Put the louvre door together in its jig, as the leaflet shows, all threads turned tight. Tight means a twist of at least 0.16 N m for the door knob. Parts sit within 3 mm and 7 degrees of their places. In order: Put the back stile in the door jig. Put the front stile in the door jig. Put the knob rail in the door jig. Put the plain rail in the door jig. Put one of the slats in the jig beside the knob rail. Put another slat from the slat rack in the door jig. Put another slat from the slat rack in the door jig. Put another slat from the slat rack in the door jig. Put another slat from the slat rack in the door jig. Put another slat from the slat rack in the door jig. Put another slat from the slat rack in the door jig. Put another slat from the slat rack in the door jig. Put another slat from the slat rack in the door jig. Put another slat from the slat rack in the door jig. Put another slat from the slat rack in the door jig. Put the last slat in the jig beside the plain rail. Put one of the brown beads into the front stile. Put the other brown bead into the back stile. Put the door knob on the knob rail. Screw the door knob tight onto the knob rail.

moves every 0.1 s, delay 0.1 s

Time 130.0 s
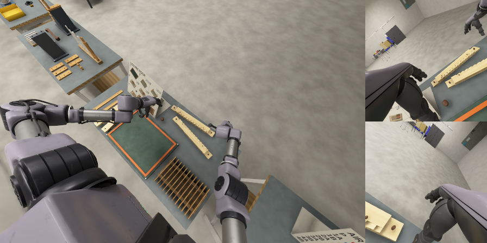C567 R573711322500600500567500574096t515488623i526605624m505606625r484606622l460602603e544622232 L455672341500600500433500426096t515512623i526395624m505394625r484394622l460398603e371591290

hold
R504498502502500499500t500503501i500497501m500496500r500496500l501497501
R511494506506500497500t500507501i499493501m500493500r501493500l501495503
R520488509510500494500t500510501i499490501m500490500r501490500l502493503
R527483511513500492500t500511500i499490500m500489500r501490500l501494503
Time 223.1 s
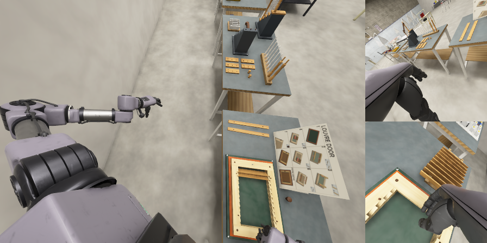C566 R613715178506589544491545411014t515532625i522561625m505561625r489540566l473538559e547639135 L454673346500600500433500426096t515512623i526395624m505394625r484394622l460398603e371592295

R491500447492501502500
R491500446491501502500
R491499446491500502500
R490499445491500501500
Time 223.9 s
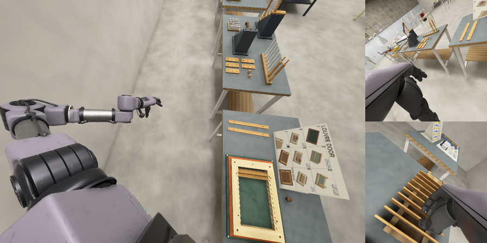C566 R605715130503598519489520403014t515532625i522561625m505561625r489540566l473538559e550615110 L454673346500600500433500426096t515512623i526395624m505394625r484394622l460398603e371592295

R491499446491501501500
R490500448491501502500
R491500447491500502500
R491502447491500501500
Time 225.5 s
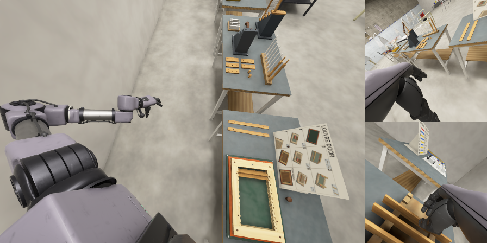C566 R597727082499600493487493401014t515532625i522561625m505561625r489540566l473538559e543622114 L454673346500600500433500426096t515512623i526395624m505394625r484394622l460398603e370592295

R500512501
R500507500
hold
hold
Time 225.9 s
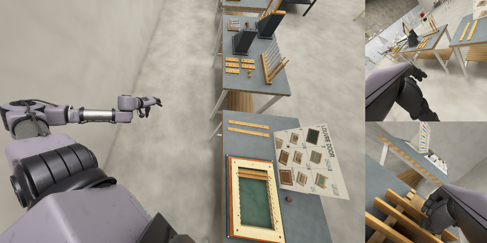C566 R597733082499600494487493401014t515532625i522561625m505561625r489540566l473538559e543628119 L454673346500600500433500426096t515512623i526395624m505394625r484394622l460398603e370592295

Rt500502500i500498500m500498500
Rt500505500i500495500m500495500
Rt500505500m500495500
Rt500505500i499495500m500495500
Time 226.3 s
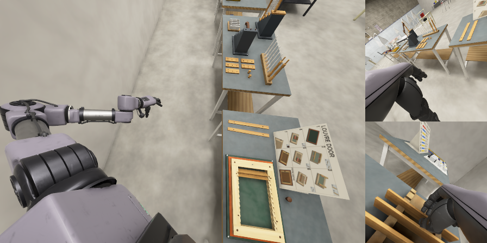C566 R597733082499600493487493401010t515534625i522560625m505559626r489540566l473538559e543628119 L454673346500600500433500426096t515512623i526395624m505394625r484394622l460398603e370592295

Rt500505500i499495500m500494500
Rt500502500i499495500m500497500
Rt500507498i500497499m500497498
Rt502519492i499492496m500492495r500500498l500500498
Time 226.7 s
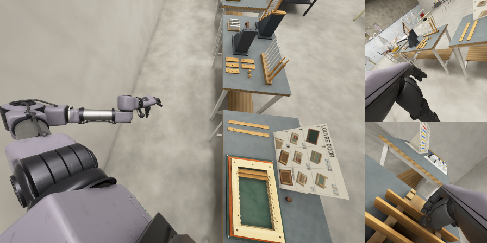C566 R597733082499600493487493401003t515537625i521555626m505555626r489540566l473538559e543628119 L454673346500600500433500426096t515512623i526395624m505394625r484394622l460398603e370592295

Rt504530486i499487493m500487492r500500497
Rt504530485i499485493m500486492l500500497
R500498500i499484493m500485492r500500497
R500488499r500500497l500500498
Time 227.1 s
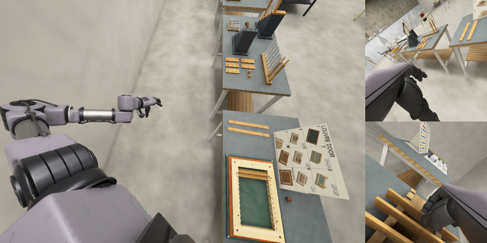C566 R597733082499600493487493401000t515540624i521554625m505554625r489540563l473538557e543628119 L454673346500600500433500426096t515512623i526395624m505394625r484394622l460398603e370592295

R501475500l500500498
R502464502501500499500r500500497l500500498
R502461509502500499500
R503473525505500500500r500501497l500501498
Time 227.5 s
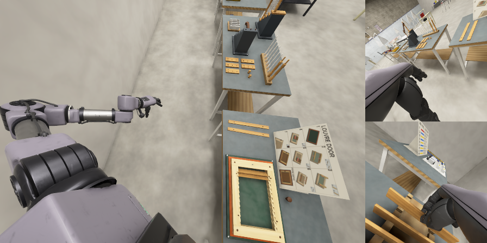C566 R598723082500600493487493401000t515540624i521555625m505554625r489540560l473538555e544617109 L454673346500600500433500426096t515512623i526395624m505394625r484394622l460398603e371592295

R506486542508500501500
R508495550510500500500
R509498552510500500500r500501499l500501498
R509500551510500500500
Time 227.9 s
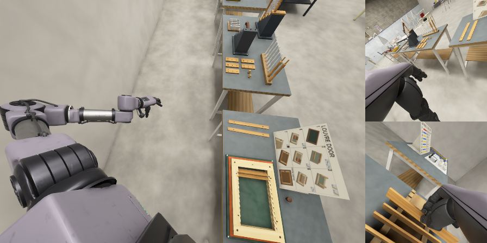C566 R600715098501600503488503401000t515540624i521555625m505554625r488541557l473539553e550606104 L454673346500600500433500426096t515512623i526395624m505394625r484394622l460398603e371592295

R510501554510500499500
R509501554510500499500t505528486r500501499l500501499
R508501552510500499500
R509500551510500499500
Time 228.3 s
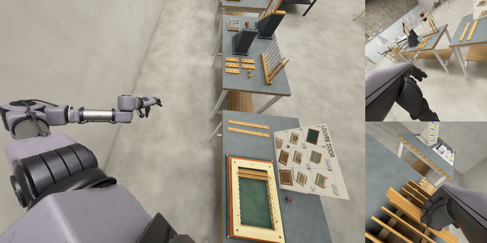C566 R604715122502599517488517402000t515540624i521555625m505554625r488542556l472540551e551610107 L454673346500600500433500426096t515512623i526395624m505394625r484394622l460398603e370592295

R509500552510500499500
R510500553509499499500
R509501552509499499500
R509501552510500499500
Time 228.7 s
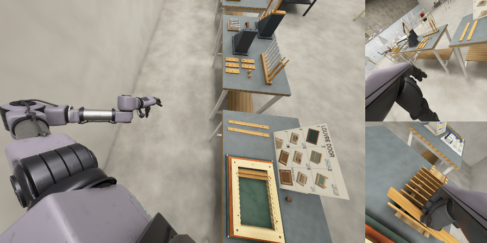C566 R608715145503595531489531406000t515540624i521555625m505554625r488543556l472540550e550620114 L454673346500600500433500426096t515512623i526395624m505394625r484394622l460398603e370592295

R509500551510500499500
R509500551509500499500
R509501552509500499500
R509501553510500499500
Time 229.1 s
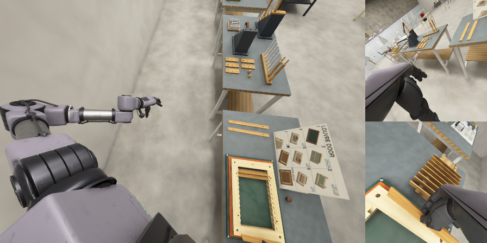C566 R612715168504590544489544411000t515540624i521555625m505554625r488543556l472540550e549631125 L454673346500600500433500426096t515512623i526395624m505394625r484394622l460398603e370592295

R509501551510500499500
R509501552509500499500
R509501552509500499500
R509500552510500499500
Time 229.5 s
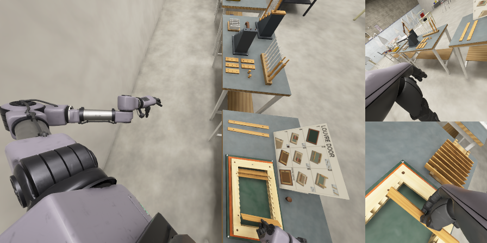C566 R616715191505583556490556418000t515540624i521555625m505554625r488543556l472540550e549641141 L454673346500600500433500426096t515512623i526395624m505394625r484394622l460398603e370592295

R509500550509500498500
R508502550509500498500
R508505548509500499500i499482492
R506511534506500499500
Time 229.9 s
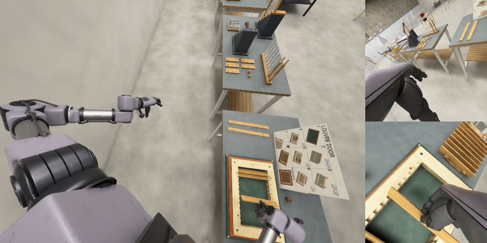C566 R619715214506574567491567427000t515540624i521555625m505554625r488543556l472540550e549647158 L454673346500600500433500426096t515512623i526395624m505394625r484394622l460398603e370592295

R503515519503500500500
R500511507501500500500
hold
hold
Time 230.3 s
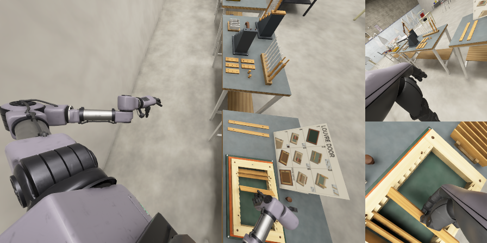C566 R621720225506569572491572431000t515540624i521555625m505554625r488543556l472540550e550648168 L454673346500600500433500426096t515512623i526395624m505394625r484394622l460398603e371592295

hold
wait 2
R501500499
hold
hold
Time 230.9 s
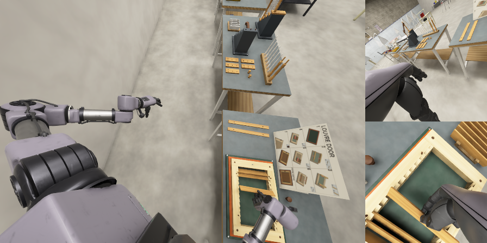C566 R621720224507570572492572431000t515540624i521555625m505554625r488543556l472540550e550648168 L454673346500600500433500426096t515512623i526395624m505394625r484394622l460398603e371592295

hold
R500501502499499499500
R501503504498497497500
R501503506498497496500
R501503505498497497500
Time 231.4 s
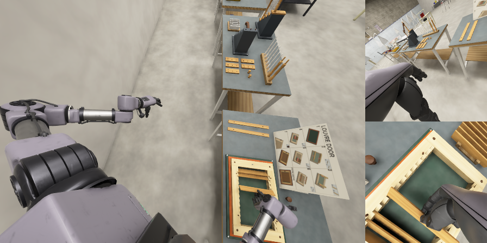C566 R621721225507570571494571430000t515540624i521555625m505554625r488543556l472540550e550648169 L454673346500600500433500426096t515512623i526395624m505394625r484394622l460398603e370592295

R500504505t504528487
R501506506500499500500
R501506508
R501506508500499500500
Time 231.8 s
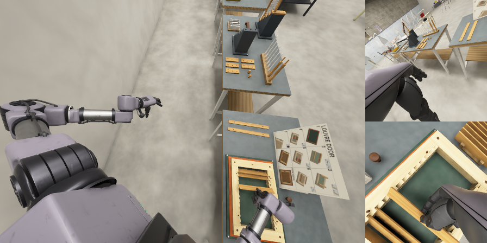C566 R622723227506571570498570429000t515540624i521555625m505554625r488543556l472540550e550649173 L454673346500600500433500426096t515512623i526395624m505394625r484394622l460398603e370592295

R501505506
R502504505
R502503503
R502502502
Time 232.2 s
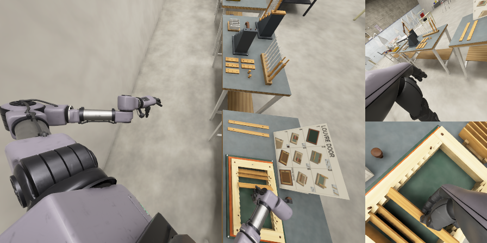C566 R622725230505571570499570429000t515540624i521555625m505554625r488543556l472540550e551648177 L454673346500600500433500426096t515512623i526395624m505394625r484394622l460398603e371592295

R502502502500501500500
R501502503500502499500
R500502504500503498500
R500502503500502498500
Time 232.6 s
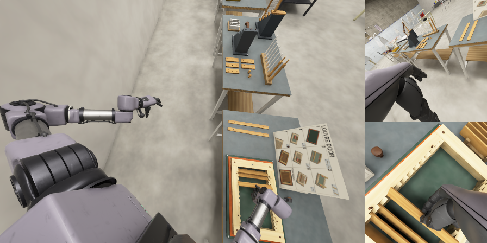C566 R623726231507571570498570429000t515540624i521555625m505554625r488543556l472540550e551648179 L454673346500600500433500426096t515512623i526395624m505394625r484394622l460398603e370592295

R500501502
hold
hold
hold
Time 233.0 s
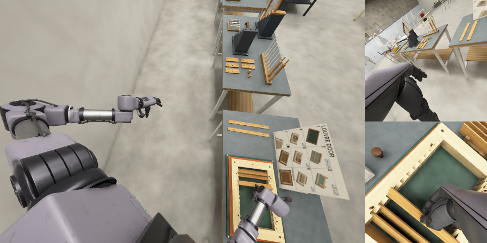C566 R623727232509571570498570429000t515540624i521555625m505554625r488543556l472540550e550648179 L454673346500600500433500426096t515512623i526395624m505394625r484394622l460398603e371592295

R500500501
R500501502
R500503504
R500505505
R501506508
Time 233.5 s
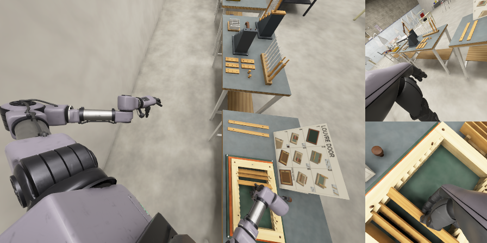C566 R623727234509571570498570429000t515540624i521555625m505554625r488543556l472540550e550648180 L454673346500600500433500426096t515512623i526395624m505394625r484394622l460398603e370592295

R501507509
R501507510
R501507509
R501505507
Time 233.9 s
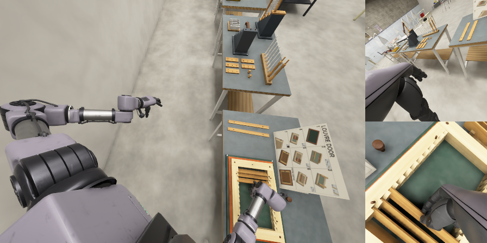C566 R623730237509571570498570429000t515540624i521555625m505554625r488543556l472540550e551647185 L454673346500600500433500426096t515512623i526395624m505394625r484394622l460398603e370592295

R500504504t503522491i499487494m500489494
R500502502t501508497i500495498m500496498
Rt500499500i500501500m500501500
R500500500
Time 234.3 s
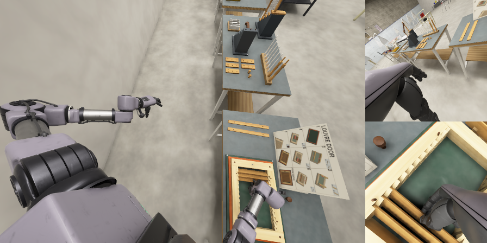C566 R623732239509571570498570429001t515539624i521555625m505554625r488543556l472540550e552647188 L454673346500600500433500426096t515512623i526395624m505394625r484394622l460398603e370592295

Ri500501500m500501500
Rt500500499
Rt500498500i500503500m500503500
Rt500495500i501505500m500506500r500499503l500499503
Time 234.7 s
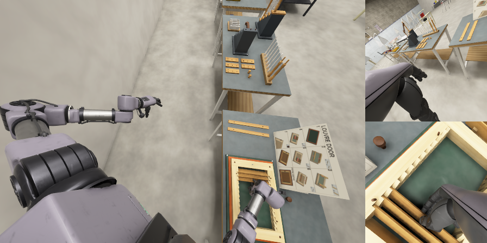C566 R623732239509571570498570429004t515537624i521557626m505556626r488543556l472540550e552647188 L454673346500600500433500426096t515512623i526395624m505394625r484394622l460398603e370592295

Rt500495500r500498506l501498505
Rt500497500i500502500m500503500r500497507l501497506
R500498499r500499506l500499505
R499490492r500500504l500500504
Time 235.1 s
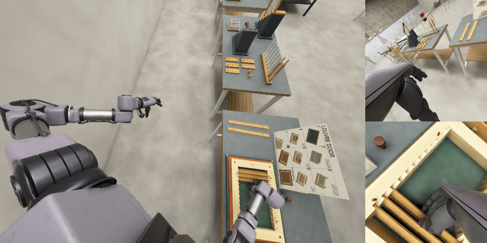C566 R623732239509571570498570429013t515533624i522561626m505561625r489540562l473538556e552647188 L454673346500600500433500426096t515512623i526395624m505394625r484394622l460398603e370592295

R498479485r500500503
R497467480499500500500
R497461476497500501500r500500501
R495471465495500501500
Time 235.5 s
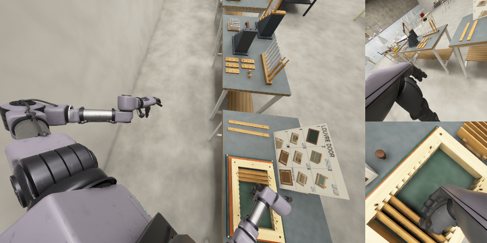C566 R622721232509572569498569428014t515533624i522561626m505561625r489540566l473538559e549649179 L454673346500600500433500426096t515512623i526395624m505394625r484394622l460398603e371592295

R492486453493500501500
R490496447492500502500
R491499446491500502500
R491499445491501502500
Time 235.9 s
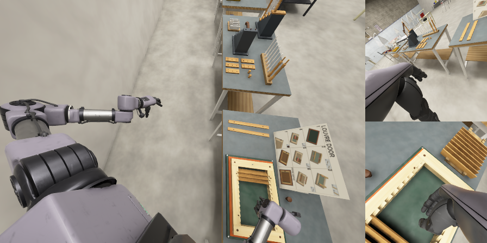C566 R619715212508579560496561421014t515533624i522561626m505561625r489540566l473538559e547648162 L454673346500600500433500426096t515512623i526395624m505394625r484394622l460398603e371592295

R490500445491501502500
R491500446491501502500
R491499447491500502500
R491499447490500501500
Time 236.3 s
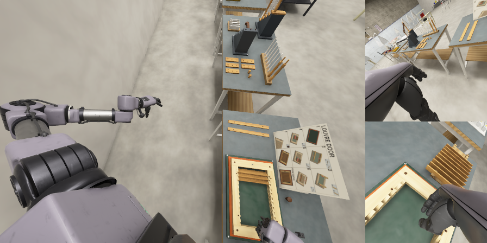C566 R615715187507587549494549413014t515533624i522561626m505561625r489540566l473538559e546643144 L454673346500600500433500426096t515512623i526395624m505394625r484394622l460398603e371592295

R490500446490501501500
R491500448491501502500
R491499447491501502500
R491499445491501502500
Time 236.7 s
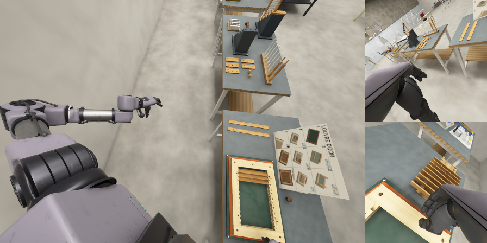C566 R611715164506593536492536407014t515533624i522561626m505561625r489540566l473538559e547634128 L454673346500600500433500426096t515512623i526395624m505394625r484394622l460398603e371592295

R490500445491501502500
R491500446491500502500
R491500446490500502500
R491499447490501501500
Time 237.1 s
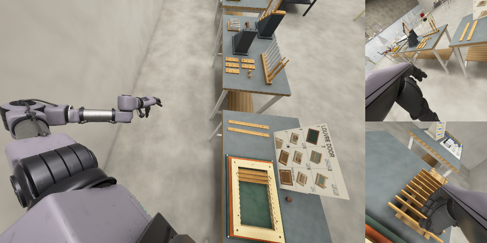C566 R607715139503597523491523403014t515533624i522561626m505561625r489540566l473538559e548622115 L454673346500600500433500426096t515512623i526395624m505394625r484394622l460398603e371592295

R490500446491501501500
R490500447491501502500
R490500446490501502500
R491500447490501501500
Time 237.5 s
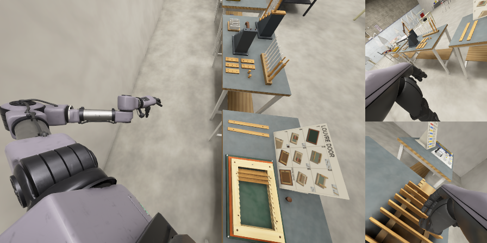C566 R603715116501600509489509401014t515533624i522561626m505561625r489540566l473538559e549612108 L454673346500600500433500426096t515512623i526395624m505394625r484394622l460398603e371592295

R491501447491501501500
R492509452492501501500
R493519460493500501500
R495525478495500501500
